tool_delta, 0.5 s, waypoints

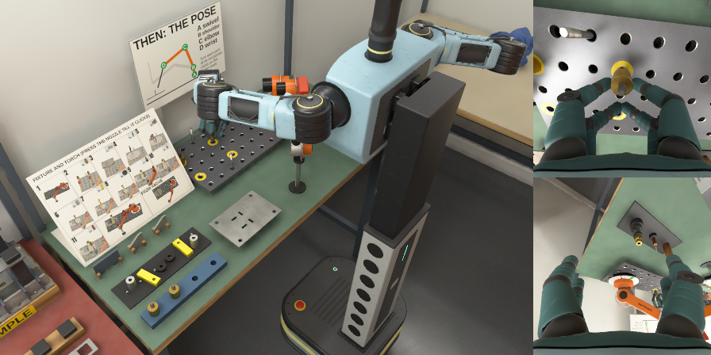R 409 946 1471, -50 87 6, -12 0 -99, 112, tips 19 -66 131, 19 66 131, -19 66 131, -19 -66 131. L -187 1047 1277, 0 100 0, 61 0 80, 21, tips 19 18 130, 19 -19 131, -19 -6 127, -19 5 126. Base. Camera 1987, 0 70 71, 100 1 0

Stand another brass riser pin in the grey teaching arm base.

R500500500500500500500t500500500i500500500m500500500r500500500 L499500503500500500485t500484494i500527488m500511494r500489494 B500500500
